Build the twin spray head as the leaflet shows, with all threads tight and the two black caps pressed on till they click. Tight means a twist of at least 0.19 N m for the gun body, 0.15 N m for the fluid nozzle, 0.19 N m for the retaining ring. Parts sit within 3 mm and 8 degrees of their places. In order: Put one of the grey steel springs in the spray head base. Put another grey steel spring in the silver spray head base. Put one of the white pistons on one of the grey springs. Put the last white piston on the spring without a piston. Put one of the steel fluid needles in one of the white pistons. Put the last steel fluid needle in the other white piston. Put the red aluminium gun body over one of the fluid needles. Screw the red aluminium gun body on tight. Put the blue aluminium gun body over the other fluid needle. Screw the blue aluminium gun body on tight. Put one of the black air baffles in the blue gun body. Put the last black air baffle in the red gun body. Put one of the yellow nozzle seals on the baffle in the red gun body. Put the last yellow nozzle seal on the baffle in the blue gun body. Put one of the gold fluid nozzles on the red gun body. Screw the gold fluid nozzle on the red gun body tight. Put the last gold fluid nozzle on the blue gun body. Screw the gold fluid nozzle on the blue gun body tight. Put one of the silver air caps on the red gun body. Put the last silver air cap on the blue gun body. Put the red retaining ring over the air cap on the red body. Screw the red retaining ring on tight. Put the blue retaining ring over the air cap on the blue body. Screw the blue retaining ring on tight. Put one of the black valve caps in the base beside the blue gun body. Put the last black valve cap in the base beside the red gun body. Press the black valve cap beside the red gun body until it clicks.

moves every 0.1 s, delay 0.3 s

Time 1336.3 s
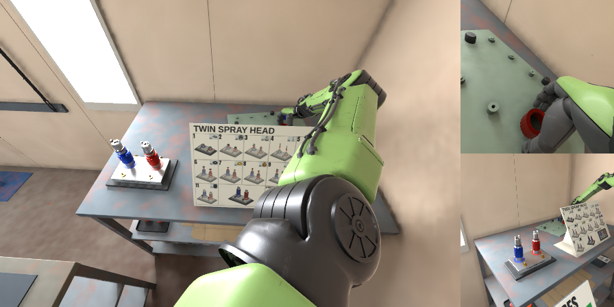C550 R568651418500600499474501597058t515510625i524583625m506583626r490540566e570558338 E448550

Rt500504500i500495500m500494500
Rt500504500i500495500m500494500
Rt500504500i500495500m500494500
Rt500504500i500495500m500499500
Rt500500499i499495500
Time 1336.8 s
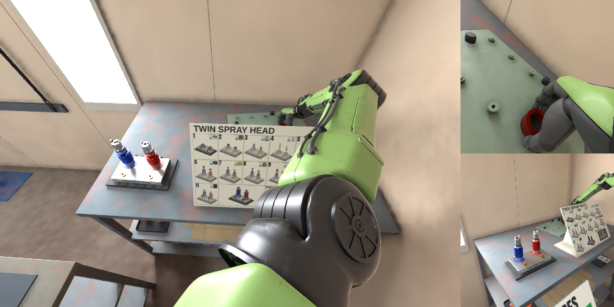C550 R568651418500600499474501597043t515516625i524575625m506575626r490540566e570558338 E448550

Rt500504499i499499500m500497499
Rt500510498i499497499m500494498r500500498
Rt501508500i500499500m500496499r500500497
Rt501508499i500498499r500500497
Ri500497499m500496499r500500497
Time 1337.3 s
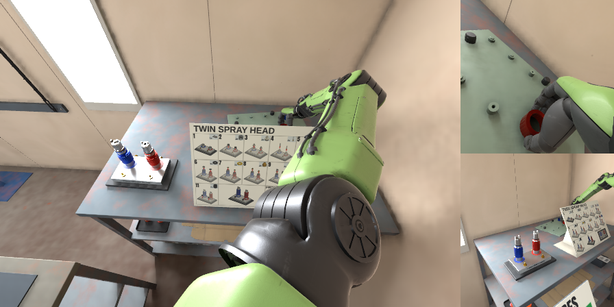C550 R568651418500600499474501597040t515516624i524572626m506572626r490540566e570558338 E448550

Rr500500497
Rr500500497
hold
Rr500501498
hold
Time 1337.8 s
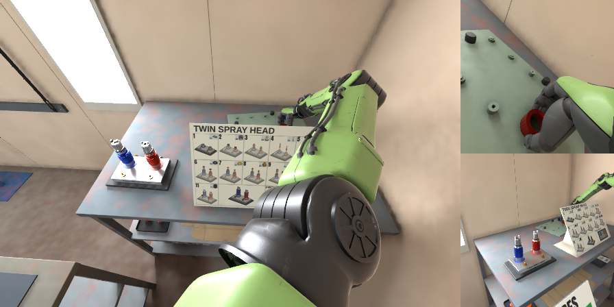C550 R568651418500600499474501597039t515518624i524572625m506572626r490540561e570558338 E448550

hold
Rr500501499
R500496500e500497500
R500491500e500492500
R500485499e500486500
R499480499e500480500
R499476499e500478500
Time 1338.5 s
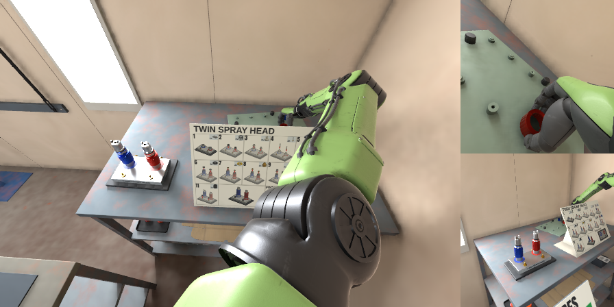C550 R568651418500600499474501597039t515518624i524572625m506572626r490542558e570559338 E448550

R500472499e499476501
R500471499e499476501
R500472499e499476501
R499473498t499507500e500477500
R499474498e500477500
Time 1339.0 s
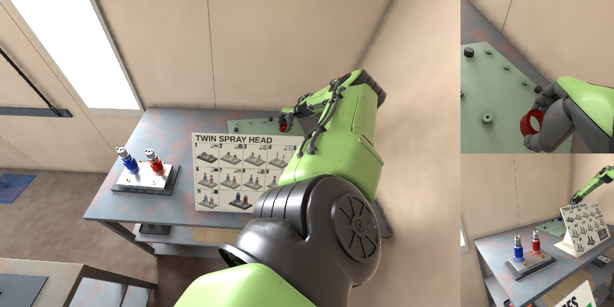C550 R568650418499600499474501596039t515518624i524572625m506572626r490542558e570559338 E448550

R499475498e500477500
R500475497e500477500
R500474497e500477500
R500474498t501508499e500477500
R499474498e500477500
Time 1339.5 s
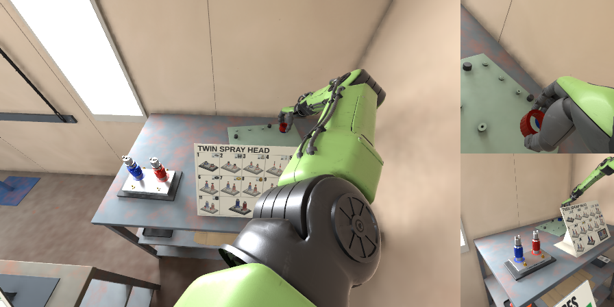C550 R568650418499600499474501596039t514517625i524572625m506572626r490542558e570559338 E448550

R499474498e500477500
R499475498e500477500
R500475498e500477500
R500474497e500477500
R500474498m500495499r500501499e500477500
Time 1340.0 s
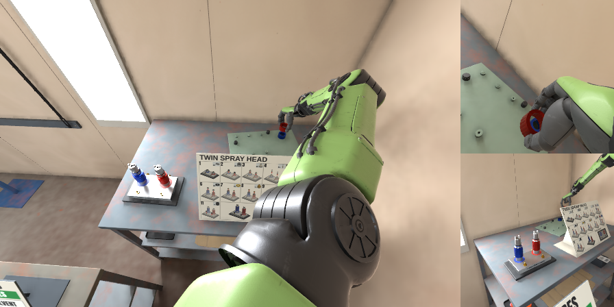C550 R568650418499600498474501596039t515517625i524572625m506572626r490542558e570558338 E448550

R499474498t501509499e500477500
R499475498t501509498m500495498e500477500
R499478498e501478499
R499483498r500500499e501481499
R500489498t500509499i499496500e501488499
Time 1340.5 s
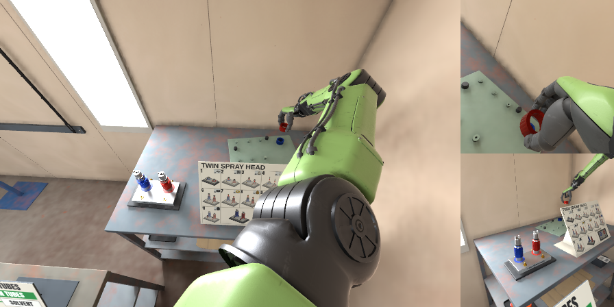C550 R568650418499600498474501596039t515517625i524572625m506572626r490543557e570558338 E448550

hold
R500499500t500510499m500494499
hold
hold
hold
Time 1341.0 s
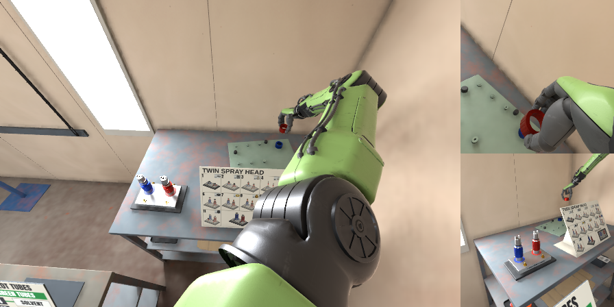C550 R568651418500600499474501597039t515518624i524572626m506572625r490543556e571558338 E448550

hold
B500500506
B500500517
B500500532
R497499501 B500500546
R496499501 B500500557
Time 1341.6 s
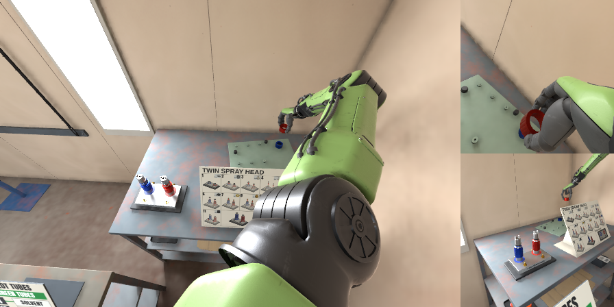C550 R568651418500600499474501597039t515518624i524572626m506572626r490543556e570558338 E448550

R496499500 B500500566
B500500572
B500500578
B500500579
R499499500 B500500579
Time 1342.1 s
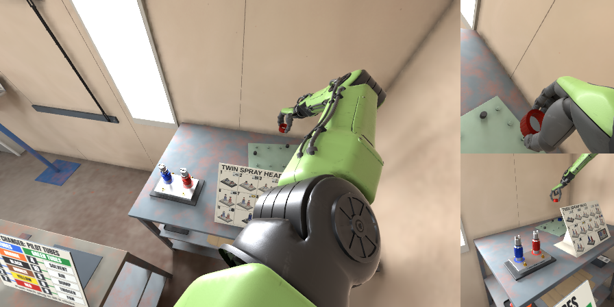C550 R567651418500600499474501597039t515518624i524572626m506572626r490543556e570558338 E448550

B500500575
B500500569
B500500561
B500500551
R502499499 B500500539
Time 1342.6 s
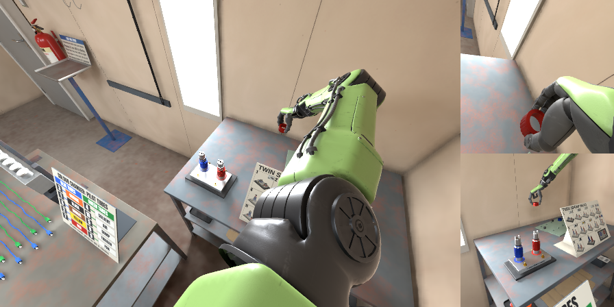C550 R567651418500600499474501597039t515518624i524572626m506572626r490543556e570558338 E448550

R502500499 B500500525
R502500499 B500500511
R503500499
hold
hold
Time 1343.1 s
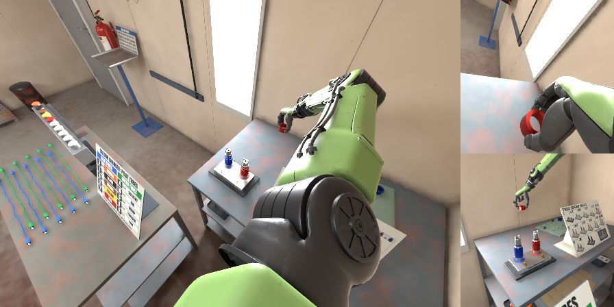C550 R568651418500600499474501597039t515518624i524572626m506572626r490543556e571558338 E448550

hold
hold
R496501498500498500500
R493503495499496500500
R489505493499494499500
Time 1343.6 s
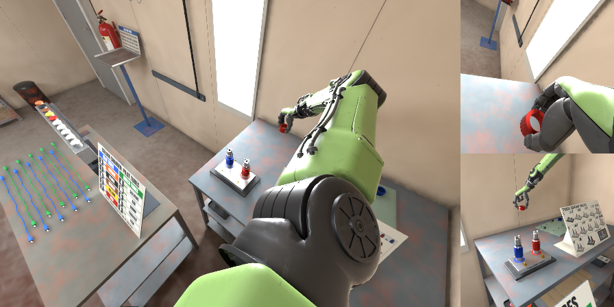C550 R568651418500600499474501597039t515518624i524572626m506572626r490543556e570558338 E448550

R486506491498492499500
R481507489498490499500
R479508487498489499500
R478508486498489499500
R478507486498488500500
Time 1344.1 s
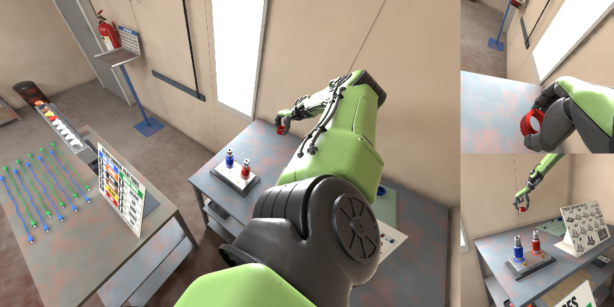C550 R564653415501600498466502594039t515518624i524572626m506572626r490543556e570558338 E448550

R478506485499488500500
R479506485499488500500
R479506485499488500500
R479505485499488500500
R479504485499488501500
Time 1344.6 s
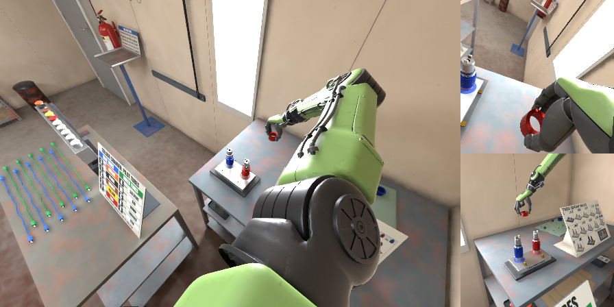C550 R553657408503600495448506585039t515518624i524572626m506572626r490543556e570558338 E448550

R480504485500488501500
R481504484500488501500
R481503484500488501500
R480502484500488501500
R479502484500488501500
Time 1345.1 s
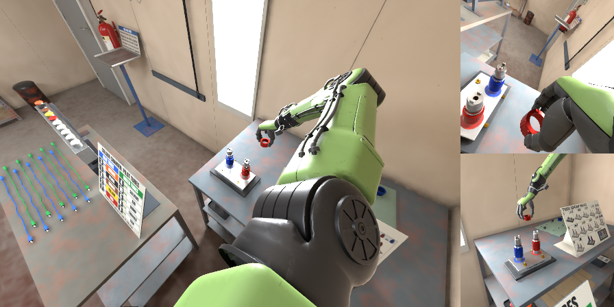C550 R542660400504600495431506572039t515518624i524572626m506572626r490543556e570558338 E448550

R479502484501488501500
R480501483501488501500
R481501482501488502500
R482500483501489502500
R484500485501490502500
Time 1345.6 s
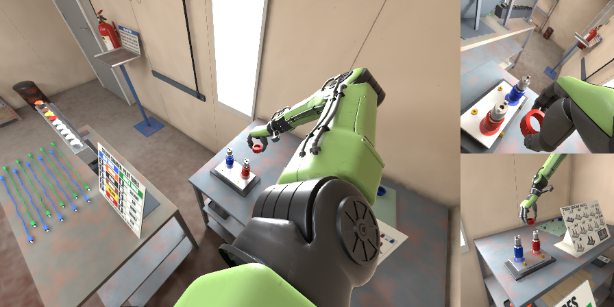C550 R532661392503600496417505555039t515518624i524572626m506572626r490543556e570557338 E448550

R486499487501491501500
R489499490500493501500
R492499492500495501500
Rt499509499i500496499
R499500498
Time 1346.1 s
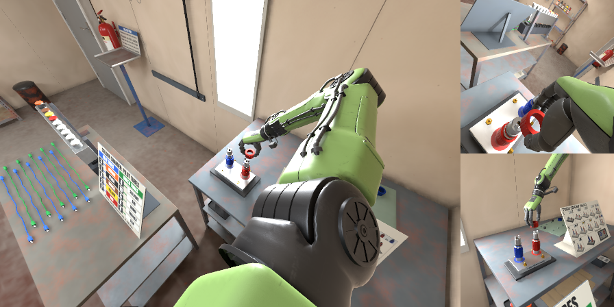C550 R523662384501600499408502538039t515518624i524572626m506572626r490543556e570557338 E448550

hold
hold
hold
hold
Rt501510498
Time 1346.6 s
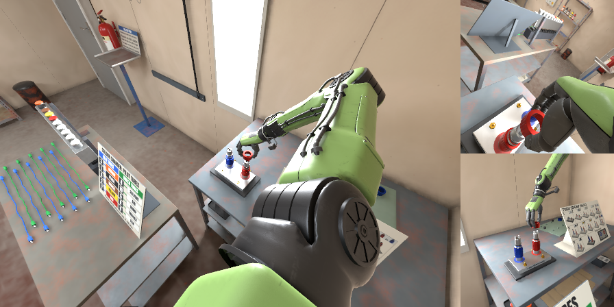C550 R521662382500600499406501534039t514517625i524571625m506572626r490543556e570557338 E448550

Rt501511498
R499499500
Rt501510499
hold
R500500500
R500502500
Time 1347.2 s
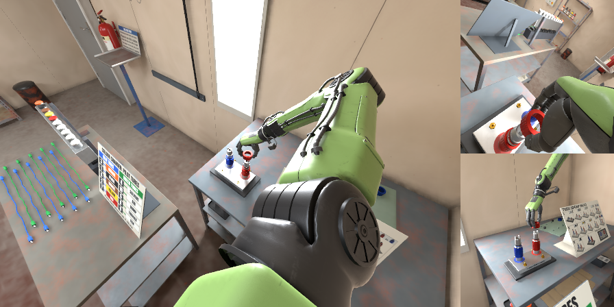C550 R521662382500600499406501534038t514518624i524571625m506572626r490543556e570557338 E448550

R500506500e500507500
R500510500e500510500
R500509500e500510500
hold
hold
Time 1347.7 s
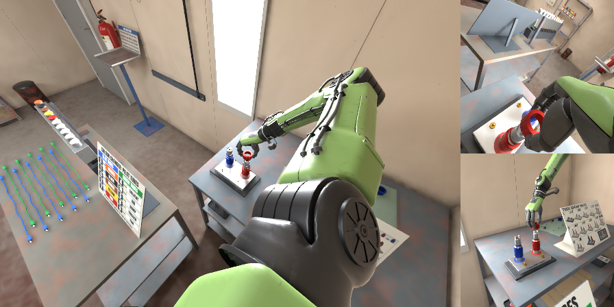C550 R521662382500600499406501534039t514518624i524571625m506572626r490543556e570556338 E448550

hold
R500500498501499500500
R500500498501498500500
R500500498500498500500t502510498m499494498
hold
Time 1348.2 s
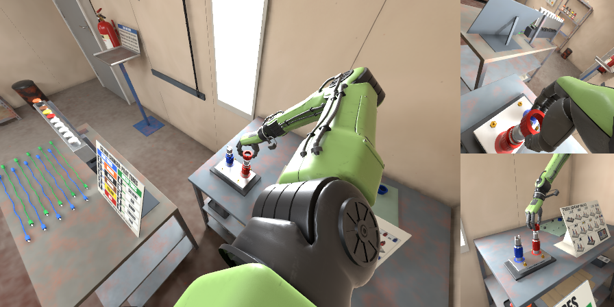C550 R521662382500600499406501534039t514518624i524571625m506572626r490543556e570557338 E448550

hold
hold
R499502500
R499508500e499508500
R500516500e500516500
